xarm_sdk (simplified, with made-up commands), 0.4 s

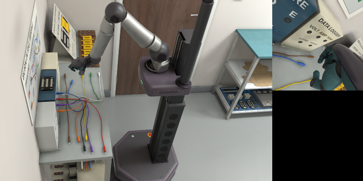R 512 -171 141, -3 -28 -96, 86 -50 12, 11, tips 17 29 106, 18 66 107, 6 43 74, -10 40 66, -21 39 59. Base. Camera 494 1208 1295, -20 -70 -68, -98 17 11
arm.set_servo_cartesian([512.1, -170.9, 141.3, 172.9, 15.0, 57.9])
arm.set_gripper_position(97)
arm.move_thumb(17.3, 28.5, 106.0)
arm.move_index(17.6, 65.5, 107.5)
arm.move_middle(6.0, 43.3, 73.6)
arm.move_ring(-9.8, 40.1, 65.7)
arm.move_little(-21.0, 39.4, 59.3)
base.move(0.0, 0.0, 0.0)

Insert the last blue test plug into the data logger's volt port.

arm.set_servo_cartesian([542.3, -208.4, 95.8, 174.5, 27.7, 75.0])
arm.set_gripper_position(102)
arm.move_thumb(16.5, 27.9, 106.0)
arm.move_index(17.2, 65.5, 107.3)
arm.move_middle(5.8, 43.5, 73.8)
arm.move_ring(-9.8, 40.2, 65.8)
arm.move_little(-21.6, 39.3, 59.3)
